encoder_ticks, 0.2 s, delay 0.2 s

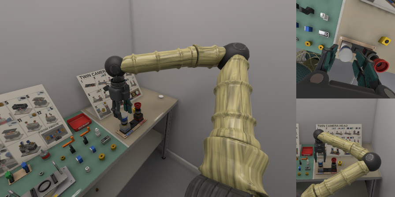R joints 145 59 52 126 -62 -85 46, 548 -269 137, -1 0 -100, 19 -98 0, 54. Torso joints 422. Base. Head -41 31. Camera 118 -60 493, 64 -57 -51, -66 -75 0
3695,2714,2637,3479,1339,1080,2568,54,422,0,0,2048,1576,2398

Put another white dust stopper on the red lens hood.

3721,2755,2634,3429,1339,1017,2498,54,423,0,0,2048,1578,2398
